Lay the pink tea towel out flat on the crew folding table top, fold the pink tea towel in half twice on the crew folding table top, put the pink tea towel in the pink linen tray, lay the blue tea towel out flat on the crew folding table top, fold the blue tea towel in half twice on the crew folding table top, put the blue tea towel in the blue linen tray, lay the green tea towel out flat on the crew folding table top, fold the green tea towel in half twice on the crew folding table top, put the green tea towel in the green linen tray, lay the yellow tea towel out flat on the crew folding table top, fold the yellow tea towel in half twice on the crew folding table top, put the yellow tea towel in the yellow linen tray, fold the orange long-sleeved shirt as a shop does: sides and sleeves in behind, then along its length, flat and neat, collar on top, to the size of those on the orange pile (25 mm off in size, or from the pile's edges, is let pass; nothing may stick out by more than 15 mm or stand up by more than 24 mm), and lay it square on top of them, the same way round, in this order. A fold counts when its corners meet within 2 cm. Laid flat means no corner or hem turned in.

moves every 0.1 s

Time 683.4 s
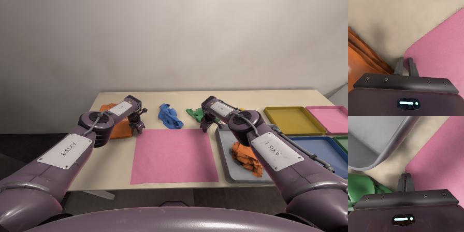C550 R555686374500600500432500427003e558579306 L440686371500600499573499432013e439580306 E500550

L501502495
L501502495500500500497
L501502495
L500502495500500500495
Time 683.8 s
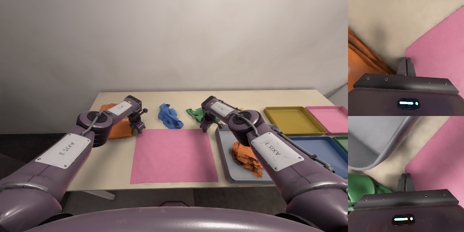C550 R555686374500600500432500427003e558579306 L441686371500600499573500432003e438579306 E500550

L501502495
L501502495
L501502494
hold
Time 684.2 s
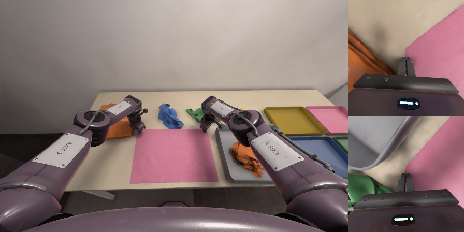C550 R555686373500600500432500427003e558579306 L441686370500600499573500432002e436579306 E500550

hold
hold
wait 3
R500500496 L500500495
R500497495500499500500 L500497495500501500500
